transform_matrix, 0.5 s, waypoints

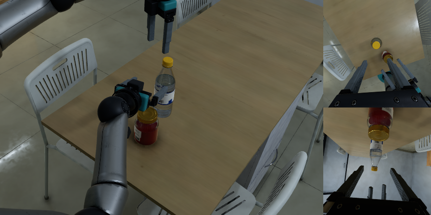R 430 304 204, 46 81 -37, -87 49 0, 80. L 461 387 288, 1 0 -100, 45 -89 1, 60. Camera 301 -448 837, 16 71 -68, 99 -15 8
right matrix: -0.180 -0.869 0.460 0.430 -0.318 0.494 0.809 0.304 -0.931 0.000 -0.366 0.204; gripper: 0.080
left matrix: 0.890 0.455 0.012 0.461 0.455 -0.890 0.000 0.387 0.011 0.005 -1.000 0.288; gripper: 0.060

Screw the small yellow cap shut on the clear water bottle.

right matrix: -0.183 -0.868 0.461 0.430 -0.319 0.496 0.808 0.304 -0.930 0.001 -0.368 0.203
left matrix: 0.890 0.456 0.008 0.454 0.456 -0.890 -0.003 0.384 0.006 0.006 -1.000 0.295
